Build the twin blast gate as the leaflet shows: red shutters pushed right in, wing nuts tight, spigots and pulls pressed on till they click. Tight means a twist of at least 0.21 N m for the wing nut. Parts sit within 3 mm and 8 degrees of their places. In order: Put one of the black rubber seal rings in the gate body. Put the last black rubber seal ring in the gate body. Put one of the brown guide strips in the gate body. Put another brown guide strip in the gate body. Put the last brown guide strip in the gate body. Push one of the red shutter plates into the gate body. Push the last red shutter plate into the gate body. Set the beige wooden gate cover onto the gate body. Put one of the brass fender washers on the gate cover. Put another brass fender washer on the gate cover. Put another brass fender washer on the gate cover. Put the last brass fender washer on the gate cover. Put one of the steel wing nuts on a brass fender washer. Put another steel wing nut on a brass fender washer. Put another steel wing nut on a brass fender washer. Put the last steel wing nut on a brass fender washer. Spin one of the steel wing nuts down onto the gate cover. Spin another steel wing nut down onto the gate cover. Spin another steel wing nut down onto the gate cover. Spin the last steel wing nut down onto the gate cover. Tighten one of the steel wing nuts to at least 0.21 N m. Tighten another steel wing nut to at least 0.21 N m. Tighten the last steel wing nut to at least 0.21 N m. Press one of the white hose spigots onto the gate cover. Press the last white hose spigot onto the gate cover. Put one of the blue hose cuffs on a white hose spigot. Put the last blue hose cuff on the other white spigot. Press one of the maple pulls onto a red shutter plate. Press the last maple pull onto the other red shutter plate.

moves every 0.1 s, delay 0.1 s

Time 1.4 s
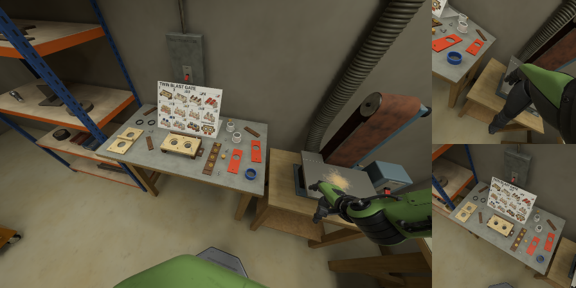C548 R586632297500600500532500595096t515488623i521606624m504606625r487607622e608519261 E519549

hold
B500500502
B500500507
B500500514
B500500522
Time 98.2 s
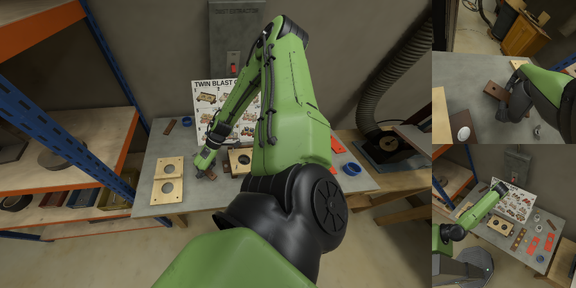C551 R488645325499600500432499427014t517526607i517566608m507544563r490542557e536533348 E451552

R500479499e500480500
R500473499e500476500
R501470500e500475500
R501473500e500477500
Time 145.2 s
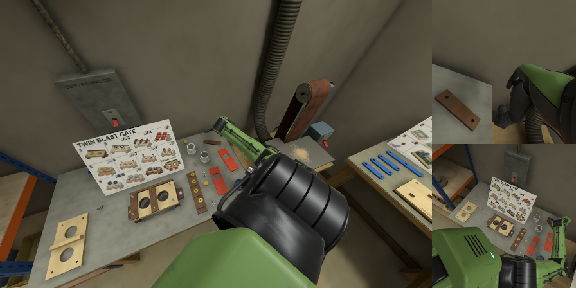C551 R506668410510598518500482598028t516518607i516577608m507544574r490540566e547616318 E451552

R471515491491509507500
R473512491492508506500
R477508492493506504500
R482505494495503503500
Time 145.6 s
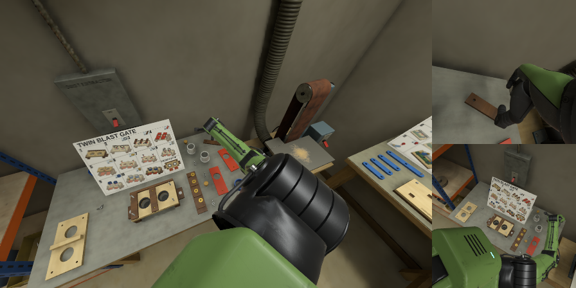C551 R495674407503600505513494599028t516518607i516577608m507544574r490540566e534619319 E451552

R490502496
hold
R500500500
hold
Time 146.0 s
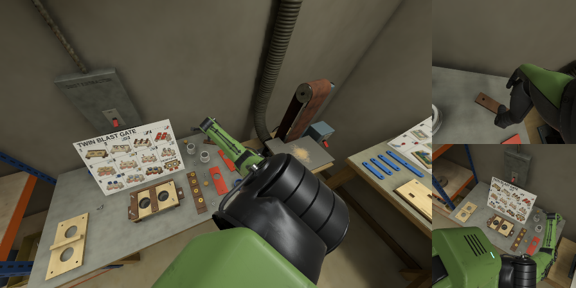C551 R490675405500600501516499599028t516518607i516577608m507544574r490540566e529619319 E451552

R500501500500501500500
R500505500e500505500
R500513500500500500500e500514500
R500521500e500520500
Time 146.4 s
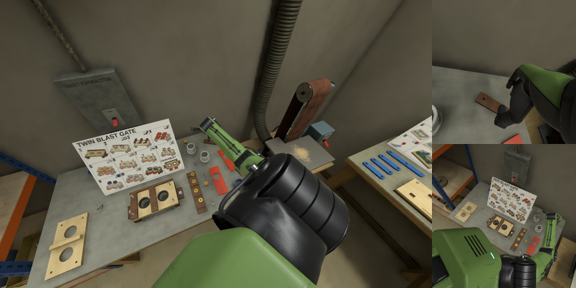C551 R490675405500600501516499599028t516518607i516577608m507544574r490540566e529618319 E451552

R500524500e499522500
R499523500e499522500
R499517499e500520500
R499508499e501512500
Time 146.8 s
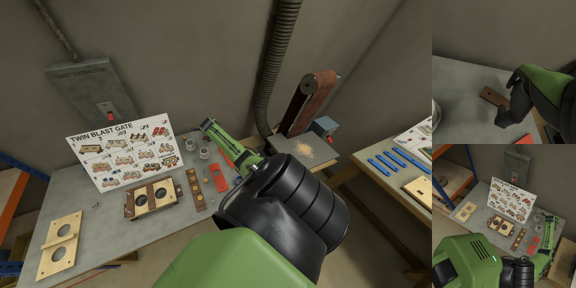C551 R490676405500600501516499599028t516518607i516577608m507544574r490540566e529618319 E451552

hold
hold
hold
R500504500e500503500
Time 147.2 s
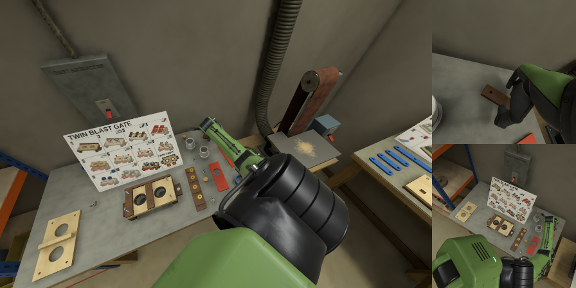C551 R490675405500600501516499599028t516518607i516577608m507544574r490540566e529619319 E451552

R500511500e500510500
R500515500e500515500
R500513500e500514500
R500506500e500507500
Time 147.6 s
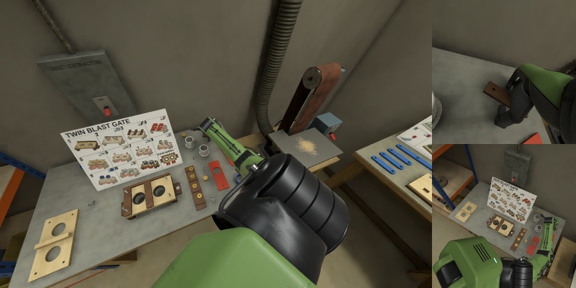C551 R490675405500600501516499599028t516518607i516577608m507544574r490540566e529618319 E451552

hold
hold
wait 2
Rt501505500i501495500
hold
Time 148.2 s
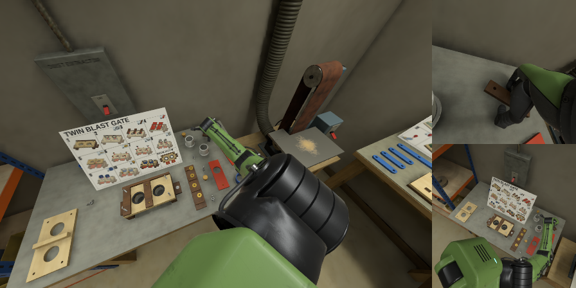C551 R490675405500600501516499599028t516518607i516577608m507544574r490540566e529619319 E451552

Ri501495500
Ri500495500
Rt500501500i500495500
Rt500499500i500495500
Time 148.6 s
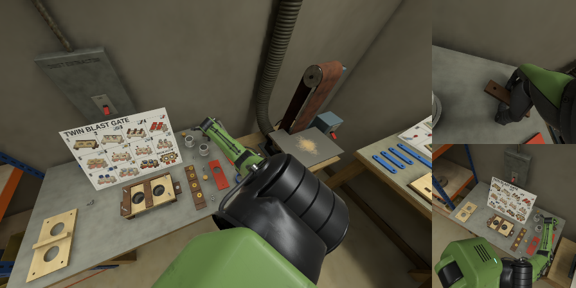C551 R490675405500600501516499599020t517523607i517571608m507544574r490540566e529619319 E451552

Rt500496500i501495500
Ri501495500
Ri501495500
Ri500495500
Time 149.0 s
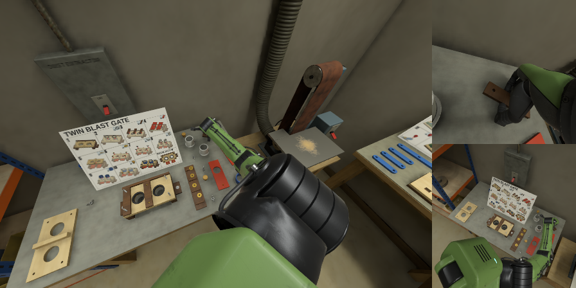C551 R490675405500600501516499599019t517520607i518565608m507544574r490540566e529619319 E451552

Ri500495500
Rt500501500i500499500
Rt500504499i501498498m500500499r500500499
Rt500506498i501497497m500500497r500500497
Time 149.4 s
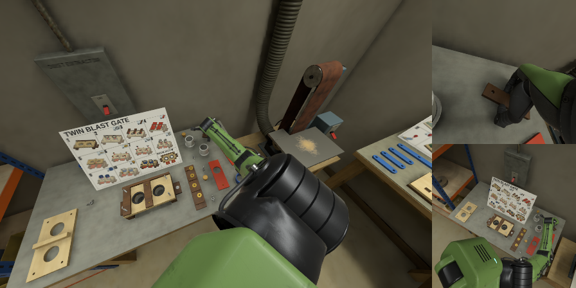C551 R490675405500600501516499599018t517519607i518561608m507544574r490540566e529619319 E451552

Rt500505499
Rt500504499i501494498m500500497r500500497
Rm500500497r500500497
Rm500500497
